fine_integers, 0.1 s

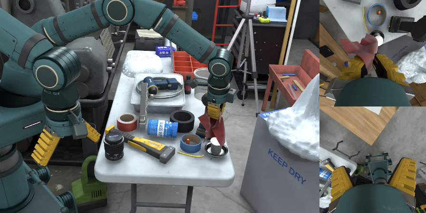R 571 17 325, 0 0 -100, 0 -100 0, 87. L 578 565 211, -4 17 -99, -25 95 17, 0. Camera 1095 -239 772, -60 62 -51, 70 72 4
57127,1748,32514,-31405,-2,-73,8701,57845,56469,21072,4035,-30829,-2667,11

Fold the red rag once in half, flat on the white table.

57130,1732,32515,-31407,-5,-77,8699,57848,56457,21052,4037,-30830,-2662,0
